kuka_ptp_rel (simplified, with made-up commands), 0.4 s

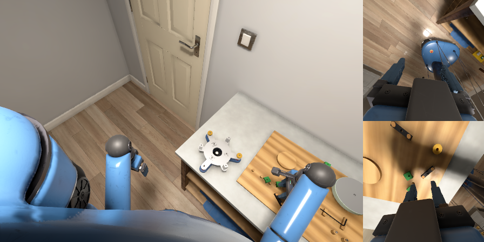R joints 21 -5 117 0 -112 67, 375 -327 87, 0 0 -100, -100 -3 0, 38. L joints 21 -23 137 0 -114 -21, 264 287 110, 0 0 -100, 0 -100 0, 94. Torso joints 783. Base. Camera 98 22 836, 53 17 -83, 31 -95 0

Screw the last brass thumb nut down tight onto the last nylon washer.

R: PTP_REL {A1 13.75, A2 -1.76, A3 -2.73, A4 -0.07, A5 4.63, A6 -30.29}
